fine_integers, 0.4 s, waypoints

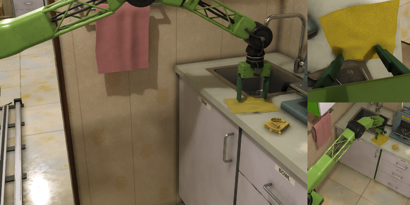R 1113 -195 900, 0 0 -100, -99 16 0, 93. Base. Camera 335 -1376 1490, 28 87 -41, 95 -31 -2
111276,-19487,90049,-20326,23945,-52,9289,0,0,0

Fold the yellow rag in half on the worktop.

109202,-20966,92195,-19616,24529,-61,5479,1,-7,-3
